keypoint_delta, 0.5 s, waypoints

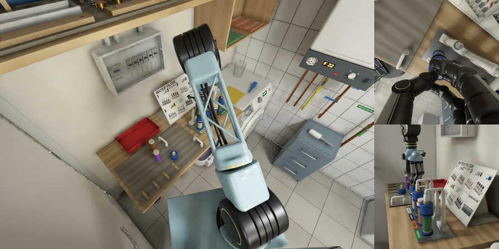R 101 858 787, 0 100 0, 26 0 97, 6, tips 0 -8 174, 30 -6 172, 0 21 178, -30 -6 173. Camera 1045, 0 78 62, 100 0 0

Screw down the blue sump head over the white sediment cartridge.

R496500507489500518514500482t500518490i500500500m500482494r500500500
